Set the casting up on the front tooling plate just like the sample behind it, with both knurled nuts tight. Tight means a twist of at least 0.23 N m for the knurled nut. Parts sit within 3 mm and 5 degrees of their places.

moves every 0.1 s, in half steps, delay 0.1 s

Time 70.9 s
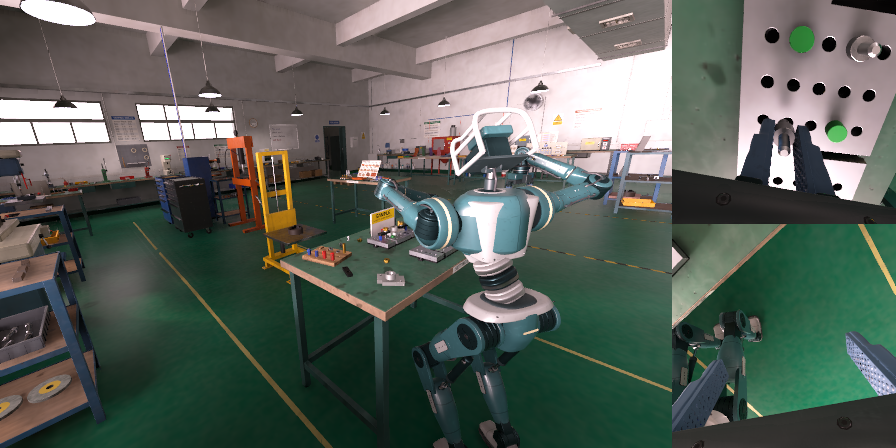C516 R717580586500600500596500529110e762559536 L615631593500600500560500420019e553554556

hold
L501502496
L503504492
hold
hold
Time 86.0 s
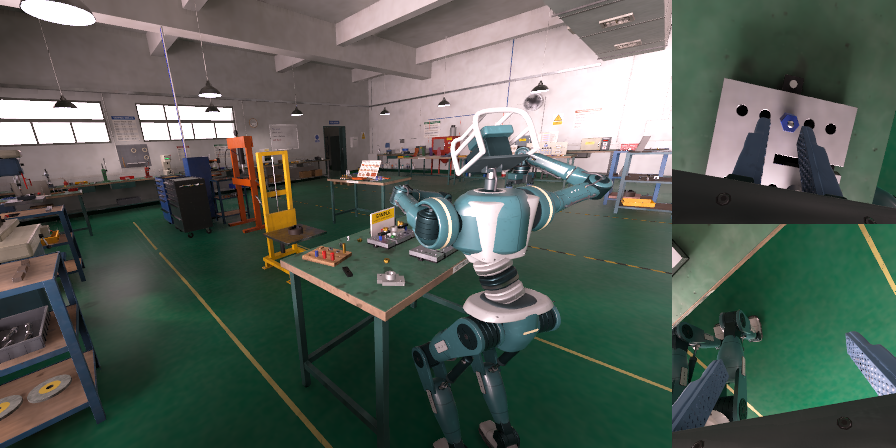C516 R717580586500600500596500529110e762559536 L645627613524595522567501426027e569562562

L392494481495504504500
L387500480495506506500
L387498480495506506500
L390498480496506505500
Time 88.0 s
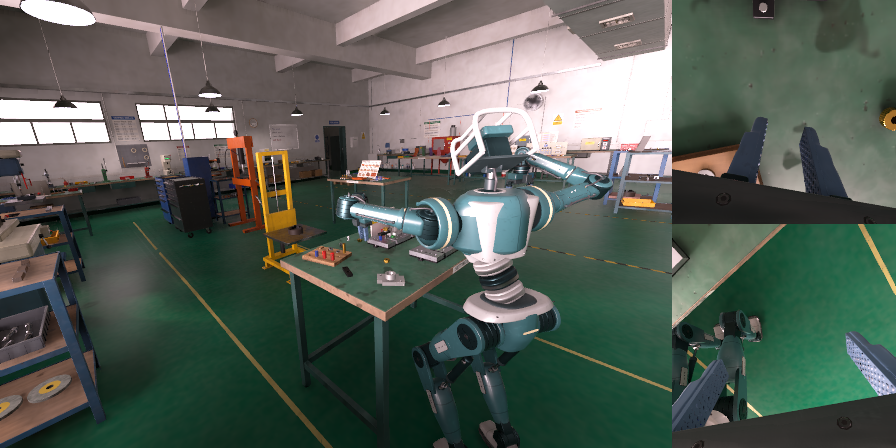C516 R717580586500600500596500529110e762559536 L528623594510599506551500414032e509563518

L382498481497506508500
L387502480495506506500
L389504482497506508500
L388506483498506506500
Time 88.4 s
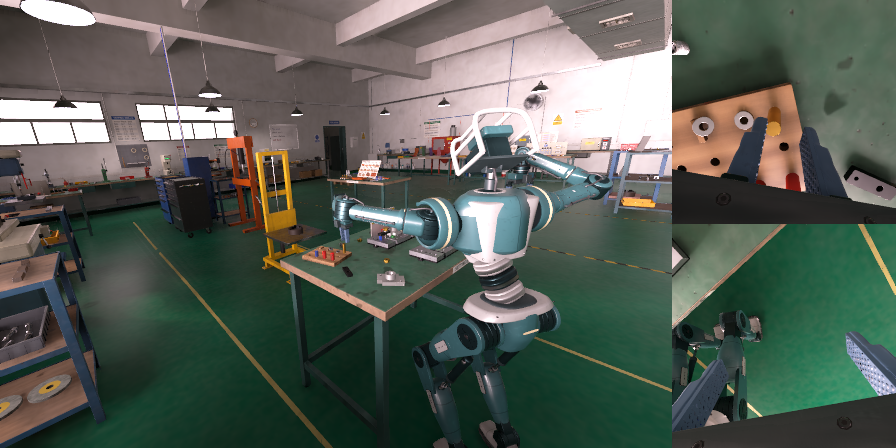C516 R717580586500600500596500529110e762559536 L503623590506600503548500412032e507564514

L389510484498504506500
L388514483498504506500
L400516483498504506500
L427522488498504506500
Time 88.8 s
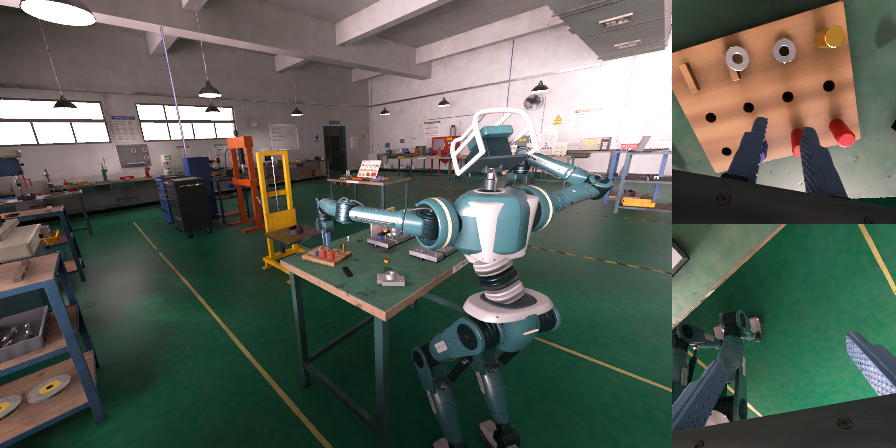C516 R717580586500600500596500529110e762559536 L479625586502600501545500411032e508567517

L456522495
L481514498
hold
hold
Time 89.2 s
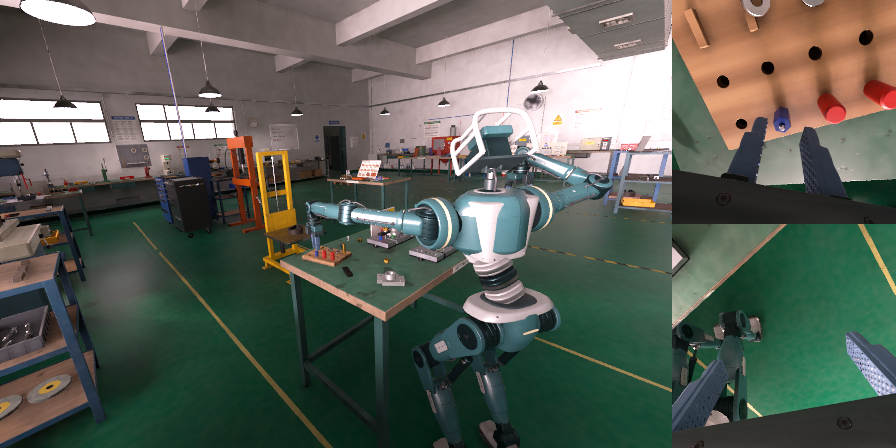C516 R717580586500600500596500529110e762559536 L469629585500600500543500410032e510570522

hold
L500520503
L500540503500502500500
L502544501
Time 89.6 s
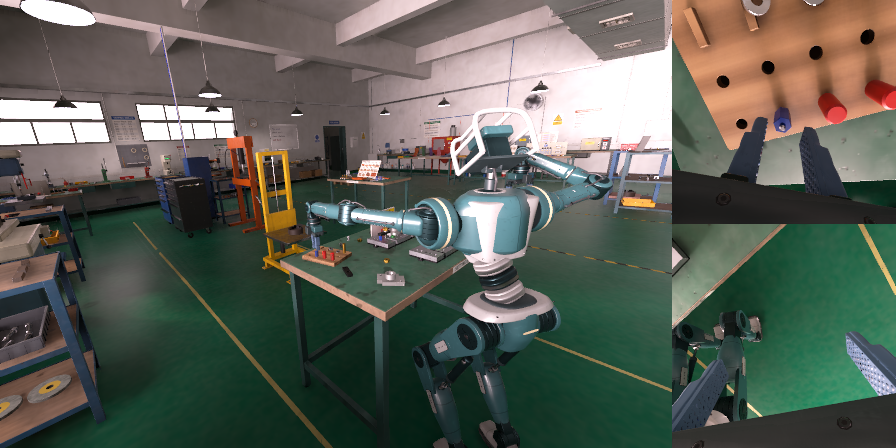C516 R717580586500600500596500529110e762559536 L468630585500600501543501410032e510570522

L503530500
L501516498
hold
hold
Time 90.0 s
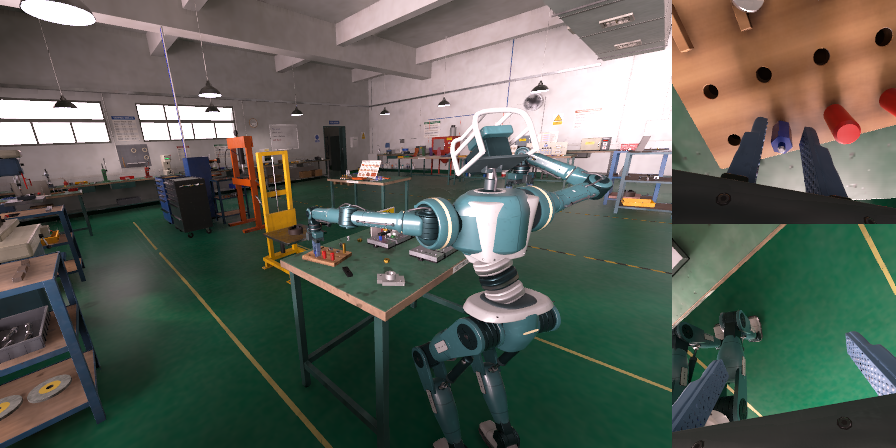C516 R717580586500600500596500529110e762559536 L469637585500600500542501409032e510573523

L500500500500500500468
hold
hold
hold
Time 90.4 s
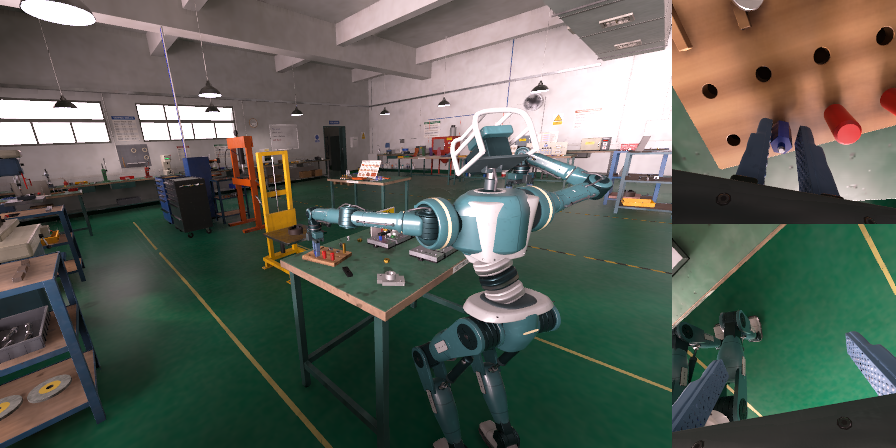C516 R717580586500600500596500529110e762559536 L469637585500600501542501409019e510573523

hold
hold
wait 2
L502478501
L506454502
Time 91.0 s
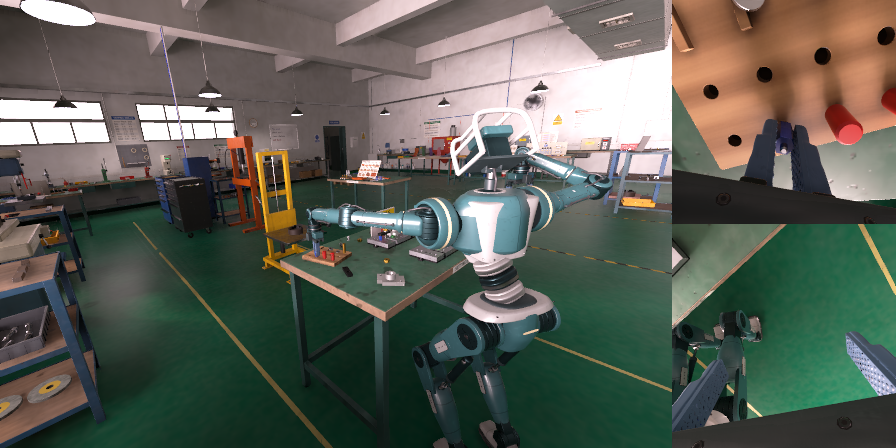C516 R717580586500600500596500529110e762559536 L469637585500600500542501409015e510573523

L527434500500498500500
L552428497500496500500e482456457
L578444493500494500500e481458446
L597466488498494499500
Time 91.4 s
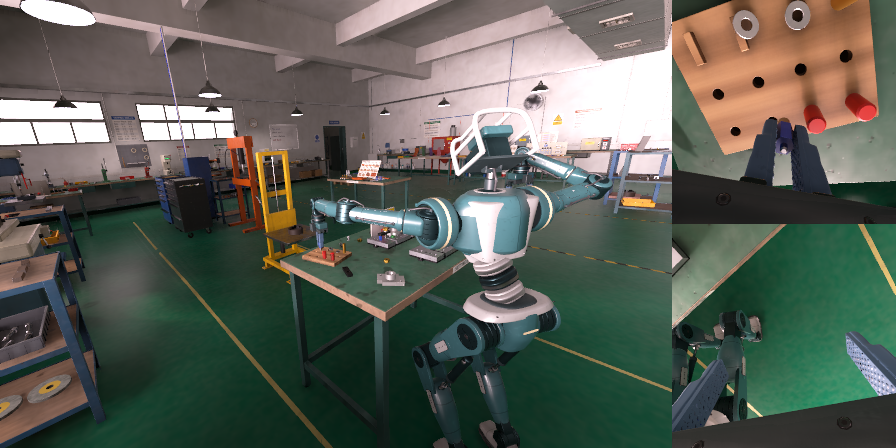C516 R717580586500600500596500529110e762559536 L476624585499600501544501410015e508567518

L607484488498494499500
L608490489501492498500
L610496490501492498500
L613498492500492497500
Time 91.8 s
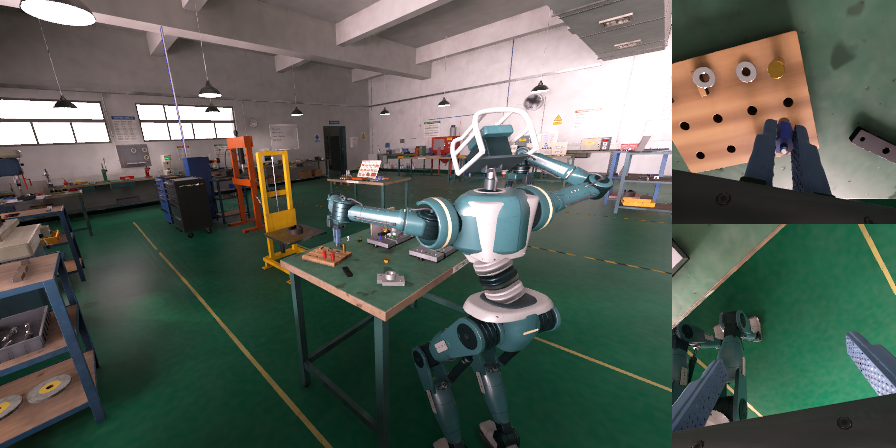C516 R717580586500600500596500529110e762559536 L498620582499600501549501413015e505563508

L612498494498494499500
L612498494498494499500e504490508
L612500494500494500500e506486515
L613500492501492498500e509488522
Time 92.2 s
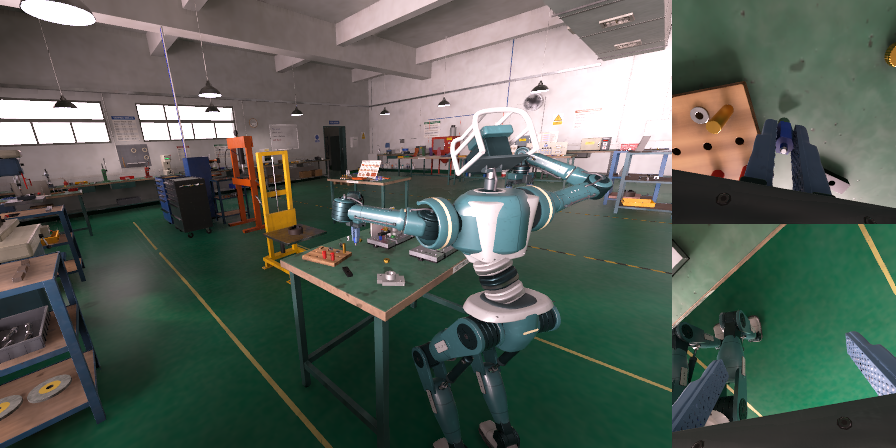C516 R717580586500600500596500529110e762559536 L522620580499600500553501415015e505562507

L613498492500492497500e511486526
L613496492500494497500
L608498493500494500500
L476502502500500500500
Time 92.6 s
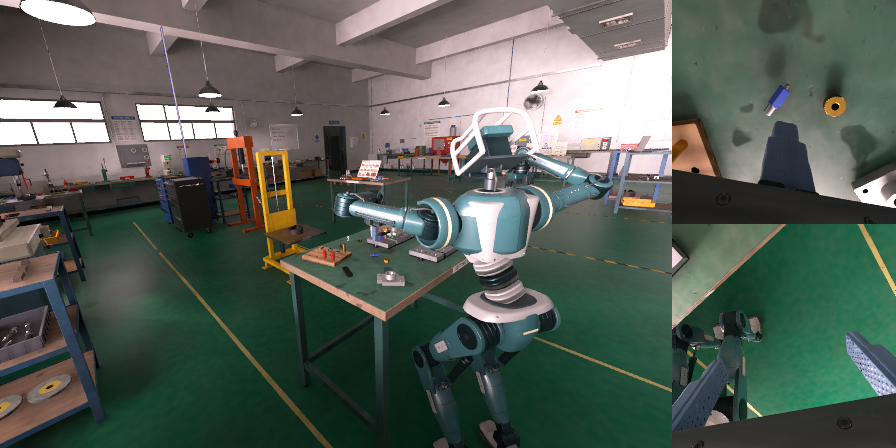C516 R717580586500600500596500529110e762559536 L546620578499600501557501418000e507559513

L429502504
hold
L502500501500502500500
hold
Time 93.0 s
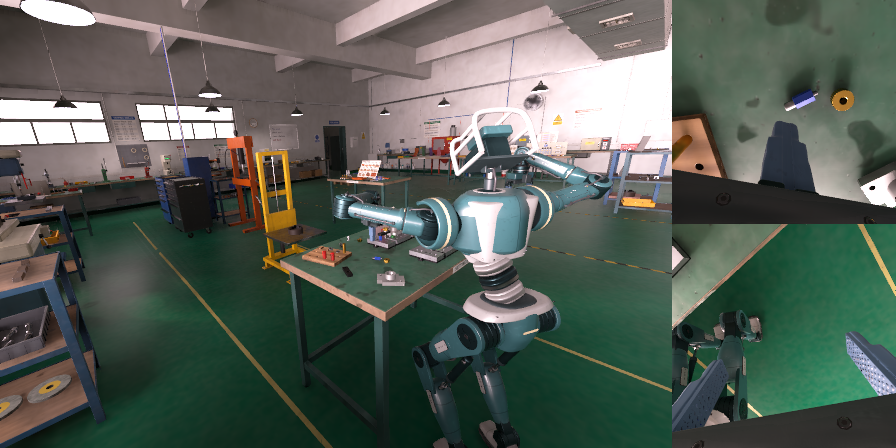C516 R717580586500600500596500529110e762559536 L540620579500600501557501418000e507560512

L498502499499502502532
L499506494496510505500
L505510494493520512500
L507518490490532520500e514488528
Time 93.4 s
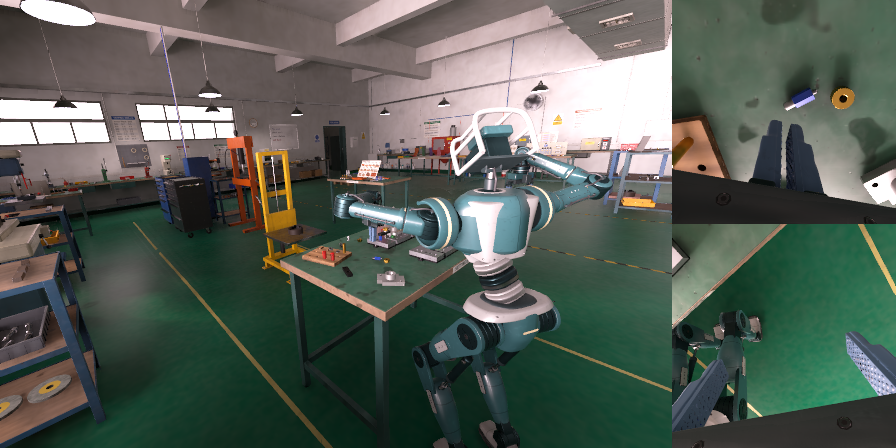C516 R717580586500600500596500529110e762559536 L540621578497600499552501415011e507560512

L507526490488542526500
L508528489488548529500
L510528490490550530500
L509526492493548532500
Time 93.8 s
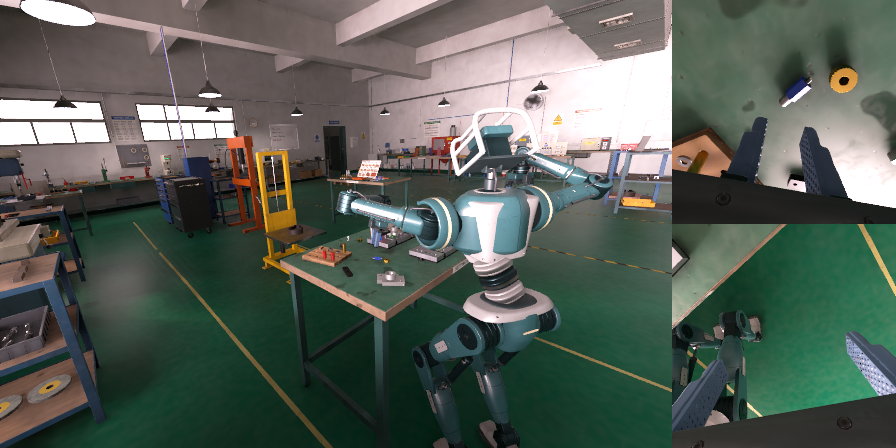C516 R717580586500600500596500529110e762559536 L542626576477597495523501403032e510558519

L509526494498548533500
L509528494500548533500
L510528497503544530500
L510528497502536524500e517502528
